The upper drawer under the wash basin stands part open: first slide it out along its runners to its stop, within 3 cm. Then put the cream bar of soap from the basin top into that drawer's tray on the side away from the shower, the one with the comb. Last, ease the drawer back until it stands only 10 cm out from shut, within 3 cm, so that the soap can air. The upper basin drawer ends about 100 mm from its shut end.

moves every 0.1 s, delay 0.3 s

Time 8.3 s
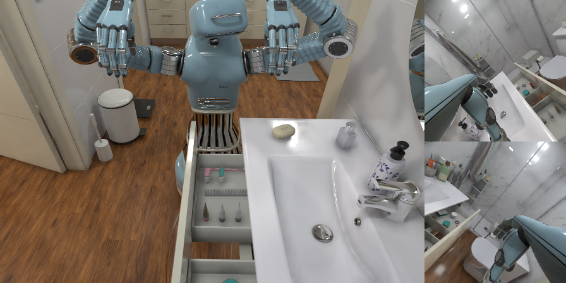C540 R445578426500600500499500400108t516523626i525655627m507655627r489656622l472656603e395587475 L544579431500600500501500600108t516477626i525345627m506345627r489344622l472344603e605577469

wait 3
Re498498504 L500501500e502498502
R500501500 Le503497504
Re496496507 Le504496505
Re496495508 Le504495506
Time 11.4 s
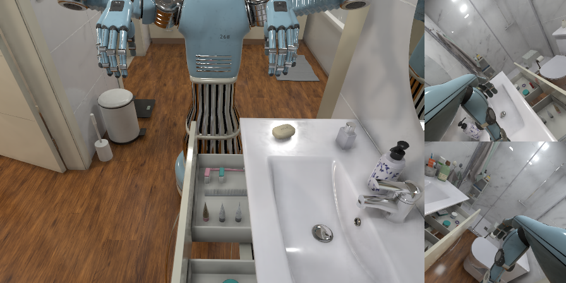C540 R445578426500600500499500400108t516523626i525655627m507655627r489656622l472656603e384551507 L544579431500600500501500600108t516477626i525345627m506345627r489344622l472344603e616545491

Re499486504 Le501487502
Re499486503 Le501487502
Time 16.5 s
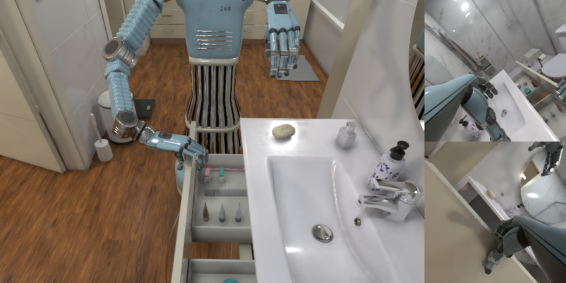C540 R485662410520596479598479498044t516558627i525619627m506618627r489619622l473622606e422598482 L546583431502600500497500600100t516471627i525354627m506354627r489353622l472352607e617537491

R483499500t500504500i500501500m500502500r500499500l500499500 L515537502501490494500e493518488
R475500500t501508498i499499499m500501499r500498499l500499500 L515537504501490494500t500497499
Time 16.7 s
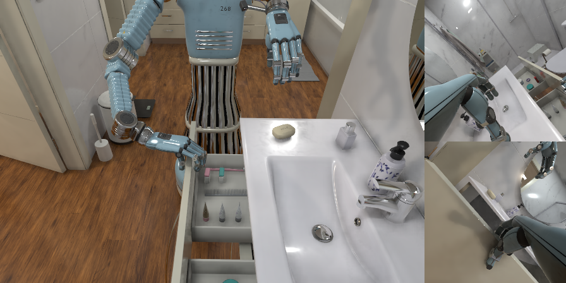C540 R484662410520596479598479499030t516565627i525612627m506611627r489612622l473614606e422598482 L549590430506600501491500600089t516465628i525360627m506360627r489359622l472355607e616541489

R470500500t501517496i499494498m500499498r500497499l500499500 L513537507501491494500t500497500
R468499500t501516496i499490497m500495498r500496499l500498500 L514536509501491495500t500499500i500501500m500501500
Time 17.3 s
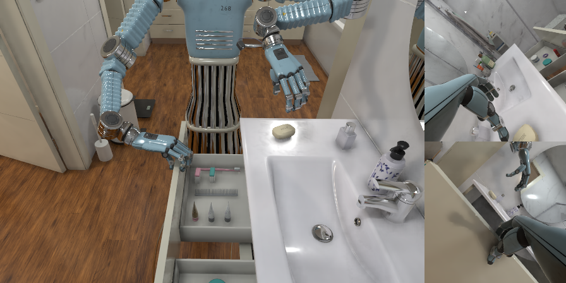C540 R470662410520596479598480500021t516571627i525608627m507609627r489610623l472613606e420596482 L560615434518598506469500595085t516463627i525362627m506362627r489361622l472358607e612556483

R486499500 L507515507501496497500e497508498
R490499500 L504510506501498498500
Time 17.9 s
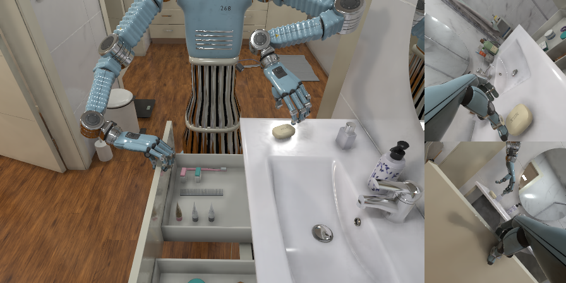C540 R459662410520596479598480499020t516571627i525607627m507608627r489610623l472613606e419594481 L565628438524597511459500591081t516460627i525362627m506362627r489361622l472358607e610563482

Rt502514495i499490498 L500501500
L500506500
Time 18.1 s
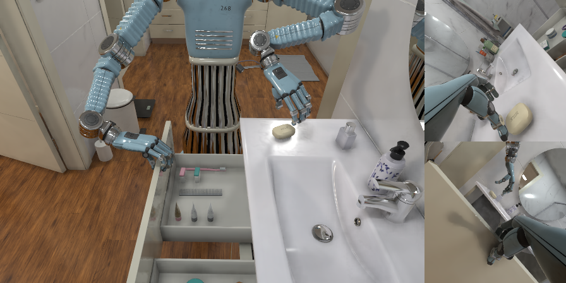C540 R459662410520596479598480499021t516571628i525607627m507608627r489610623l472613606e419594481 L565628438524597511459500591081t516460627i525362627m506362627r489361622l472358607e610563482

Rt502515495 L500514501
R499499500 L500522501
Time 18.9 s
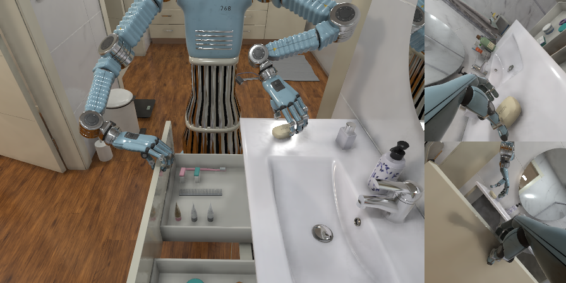C540 R459662410520596479598480500021t516570627i525607627m506608627r489610623l472613606e419594481 L565642439524596511458500591081t516460627i525362627m506362627r489361622l472358607e608571483

hold
L500500501
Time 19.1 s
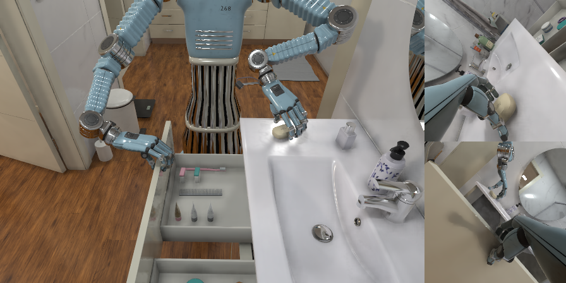C540 R459662410520596479598480500021t516570627i525607627m506608627r489610623l472613606e419594481 L566645439524596511458500591081t516460627i525362627m506362627r489361622l472358607e608572483

hold
hold
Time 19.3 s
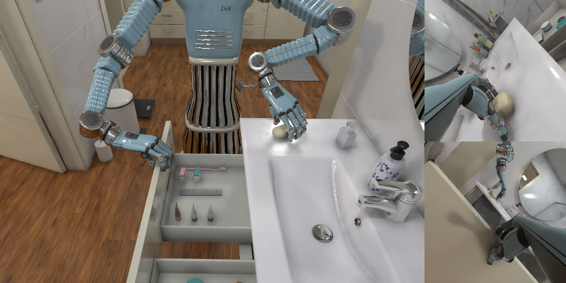C540 R459662410520596479598480500021t516570627i525607627m506608627r489610623l472613606e419594481 L565646439524597511459500591081t516460627i525362627m506362627r489361622l472358607e607573483

hold
Lt500488500i500512500m500512500r500512500l500511500
hold
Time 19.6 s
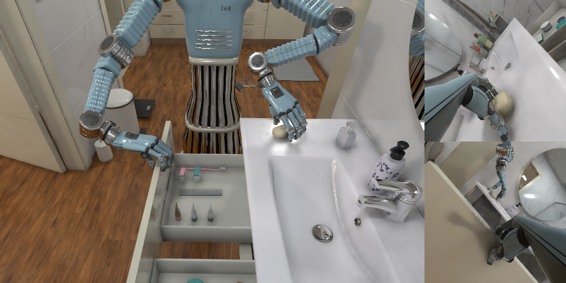C540 R459662410520596479598480500021t516570627i525607627m506608627r489610623l472613606e419594481 L566646439524597511459500591081t516460627i525362627m506362627r489361622l472358607e608573483

Lt500488500i500512500m500512500r500512500l500511499
Lt500498500i500501500m500501500r500507500l500507499
Lt500493500i500506500m500503500r500506500l500506500
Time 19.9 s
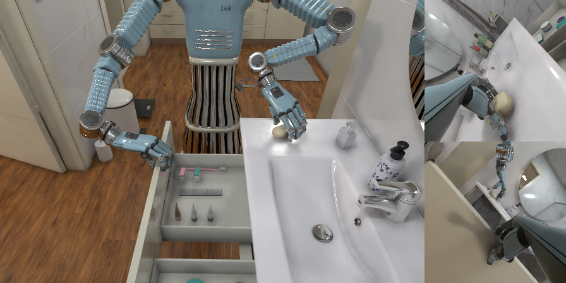C540 R459662410520596479598480500021t516570627i525607627m506608627r489610623l472613606e419594481 L566646439524597511459500591068t516453628i525369627m506369627r489368622l472365607e608573483

Lt500485500i499510500m500505500l500504500
Lt500480498i499514499m500508499
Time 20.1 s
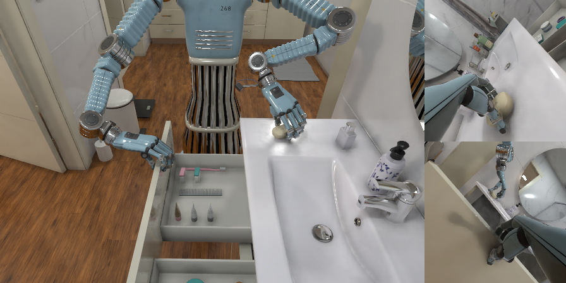C540 R459662410520596479598480500021t516570627i525607627m506608627r489610623l472613606e419594481 L566646439524597511459500591055t517446628i525375627m506375627r489374622l472371606e608573483

Lt501482498i499514499
L499495500t501482498i499517499m500509499r500503500l500502500
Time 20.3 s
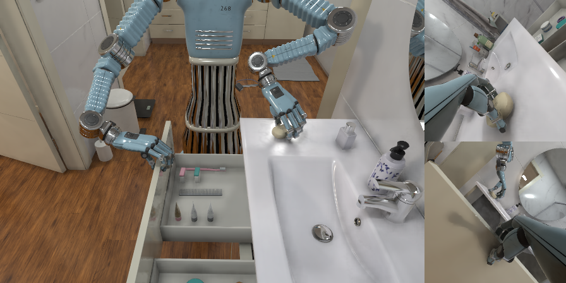C540 R459662410520596479598480500021t516570627i525607627m506608627r489610623l472613606e419594481 L566646439524597511459500591053t516445628i525376627m506375627r489378622l472375606e608573483

L499487499r500504500
L497480498t501483498
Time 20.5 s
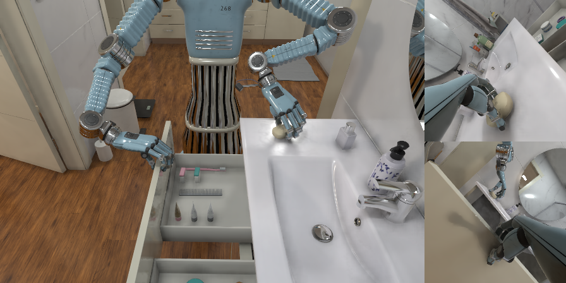C540 R459662410520596479598480500021t516570627i525607627m506608627r489610623l472613606e419594481 L566646439524597511459500591050t516442628i525375627m506375627r489379622l472376606e608573483

L494475497500501500500t501484498i499516498r500503500
L493477496
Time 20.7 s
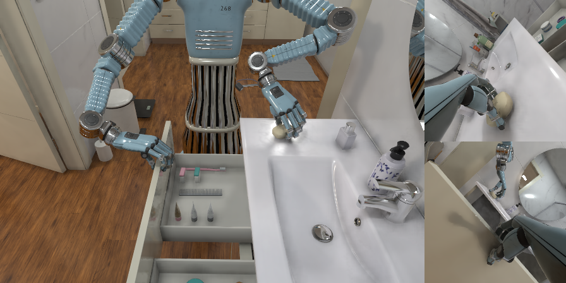C540 R459662410520596479598480500021t516570627i525607627m506608627r489610623l472613606e419594481 L565644439524597511459500591050t516441628i525375628m506375627r489380622l472378606e608572483

L494484496
L495491498
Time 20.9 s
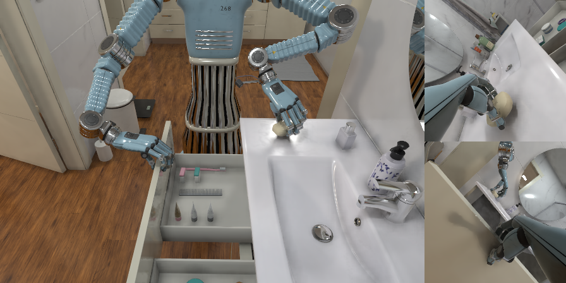C540 R459662410520596479598480499021t516570627i525607627m506608627r489610623l472613606e419594481 L565639438524597511459500591050t516441628i525375628m506375627r489380622l472378606e608569482

L497496499
hold
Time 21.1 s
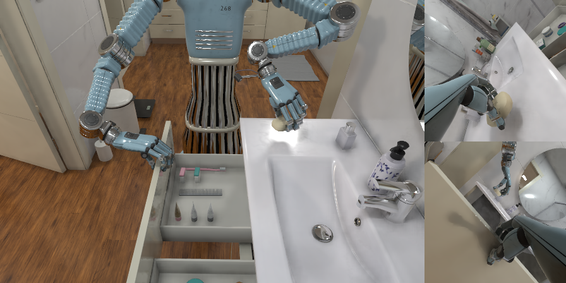C540 R459662410520596479598480500021t516570627i525607627m506608627r489610623l472613606e419594481 L563635437524597510459500591050t516441628i525375627m506375627r489381622l472378606e608568481

hold
hold
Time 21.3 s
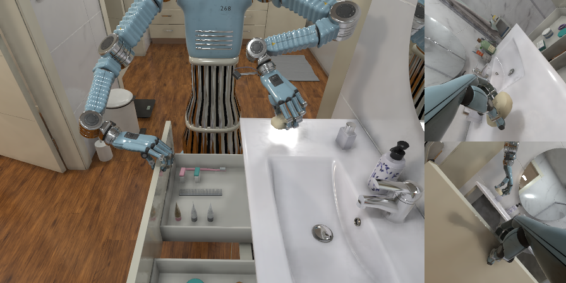C540 R459662410520596479598480500021t516570627i525607627m506608627r489610623l472613606e419594481 L562633437524597511459500591050t516441628i525375627m506375627r489381622l472378606e607568481

L491500496500501500500e494500493
L480501490500502500500e484504485
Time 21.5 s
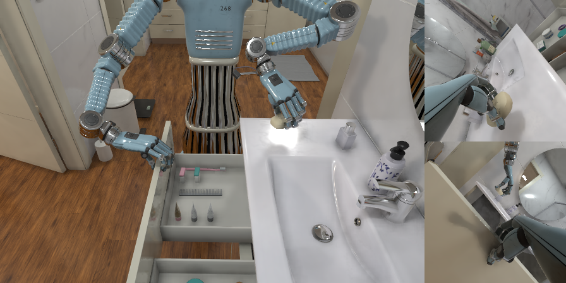C540 R459662410520596479598480500021t516570627i525607627m506608627r489610623l472613606e419594481 L562633437524597511459500591050t516441628i525375627m506375627r489381622l472378606e607568481

L468502483500502500500t502485499i499516499r500503500e474509479
L460503477500503500500e466511476
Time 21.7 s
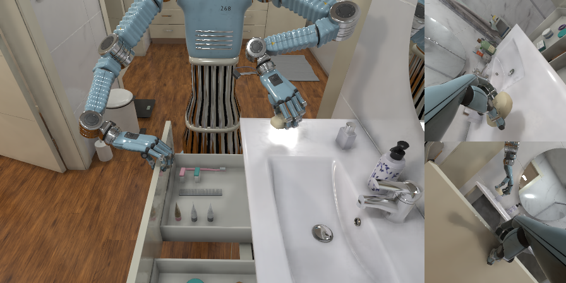C540 R459662410520596479598480499021t516570627i525607627m506608627r489610623l472613606e419594481 L561633436524597510460500592050t516441628i525375627m506375627r489381622l472378606e606568479

L455503475500503500500e461511476
L453503475500503500500t501483498e458510478
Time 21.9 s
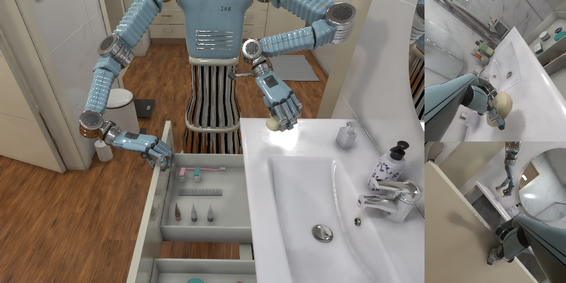C540 R459662410520596479598480499021t516570627i525607627m506608627r489610623l472613606e419594481 L554634432524597510461500592050t516441628i525375628m506375627r489381622l472378606e600570475

L452504475499504500500e458508481
L453504475499504501500e458506484
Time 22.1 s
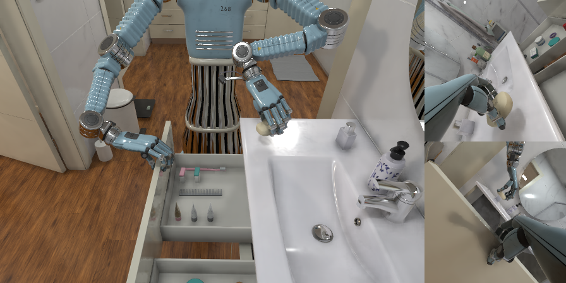C540 R459662410520596479598480499021t516570627i525607627m506608627r489610623l472613606e419594481 L544635426524596510463499593049t517441628i525376628m506376627r489381622l472378606e592572469

L454505475499504501500t501482497i498517498r500503500e458505487
L455509476499504501500e458507490
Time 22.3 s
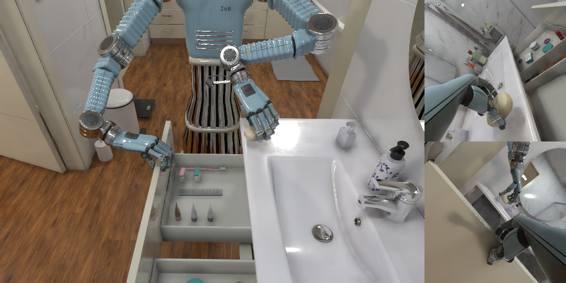C540 R459662410520596479598480499021t516570627i525607627m506608627r489610623l472613606e419594481 L534636421525596510466499594049t517441628i525376628m506376627r489381622l472378606e582574465

L460520479499503500500e461512496
L467531482499503500500e463516501
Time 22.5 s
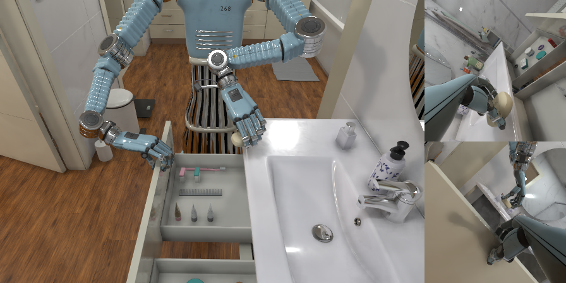C540 R459662410520596479598480499021t516570627i525607627m506608627r489610623l472613606e419594481 L523637415525596509468499595049t517441628i525376628m506376627r489381622l472378606e572575462

L479541488t501483499i499516499r500502500e472521506
L489549494t501484499e480525510
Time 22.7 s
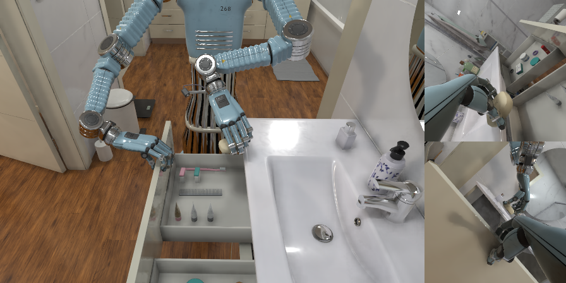C540 R459662410520596479598480499021t516570627i525607627m506608627r489610623l472613606e419594481 L514641410526596509470499595050t517441628i525375628m506376627r488382623l472378606e563578460

L497553498t501485499i499515499m500508499e484526513
L501553500t501484498i499516499m500509499e486526515
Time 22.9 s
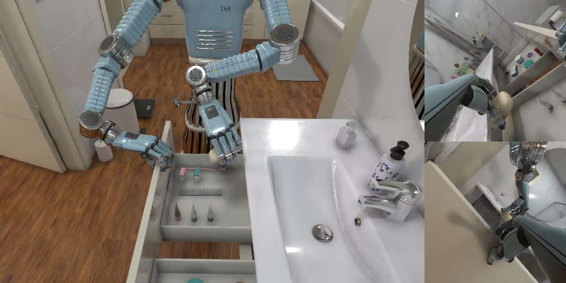C540 R459662410520596479598480499021t516570627i525607627m506608627r489610623l472613606e419594481 L509650407526596509471499596050t517441628i525375628m506376627r488382623l472378606e555582461

L506549500499501501500t501483498e489524515
L511545500t501482497i499517498e493521515
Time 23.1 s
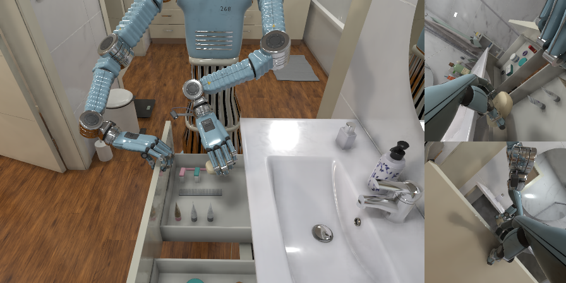C540 R459662410520596479598480500021t516570627i525607627m506608627r489610623l472613606e419594481 L508662406526596508471499596049t517441628i525376628m506376627r488382623l472378606e551588464

L516540501e497518514
L519536501e500517512
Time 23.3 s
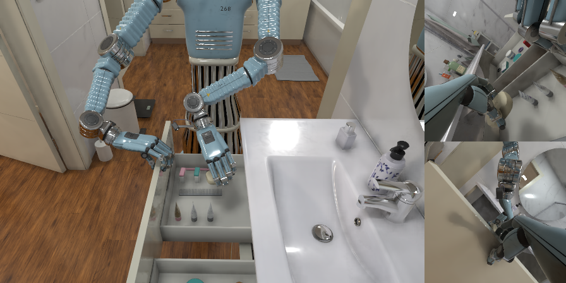C540 R459662410520596479598480499021t516570627i525607627m506608627r489610623l472613606e419594481 L509673406526596508472499596049t517441628i525376628m506376628r488382623l472378606e548593467

L520533500e500515511
L521531501t501483498i499516498
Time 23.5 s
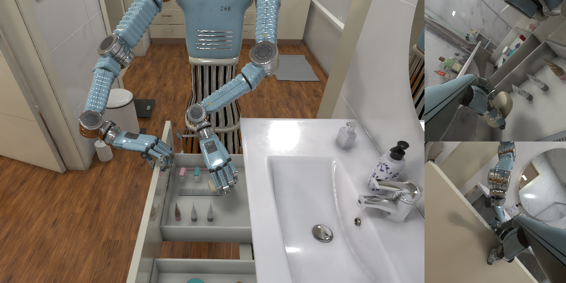C540 R459662410520596479598480499021t516570627i525607627m506608627r489610623l472613606e419594481 L512682406526596508472499596049t517441628i525376628m506376628r488382623l472378606e546597470

L519529501t501484499i499516499m500508499
L516527500t501485499i499515499
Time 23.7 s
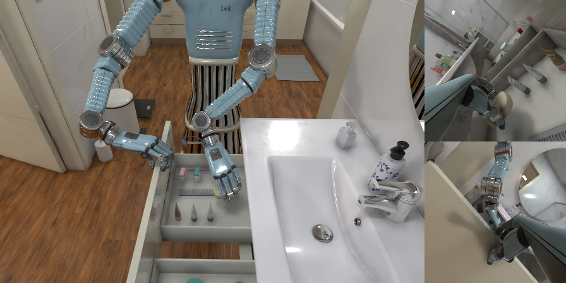C540 R459662410520596479598480499021t516570627i525607627m506608627r489610623l472613606e419594481 L516690406525596508472499596050t517441628i525375628m506376628r488382623l472378606e546600473

L510522500
L504515501t501484498i499516499
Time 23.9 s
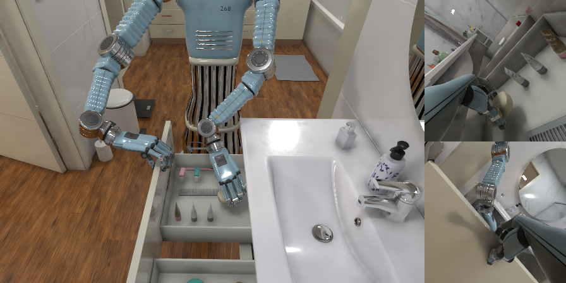C540 R459662410520596479598480499021t516570627i525607627m506608627r489610623l472613606e419594481 L520696406525596508472499596050t517441628i525376628m506376628r488382623l472378606e545603476

L502507501t501483498m500509499
Rt503516495l501498500 Lt501482498i498517499
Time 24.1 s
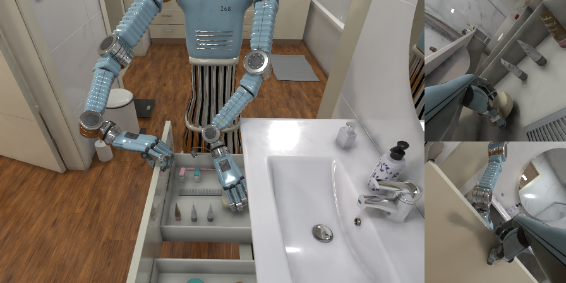C540 R459662410520596479598480499021t516570627i525607627m506608627r489610623l472613606e419594481 L523702406525596508472499596049t517441628i525376628m507376628r488382623l472378606e541606479

hold
Li498517498
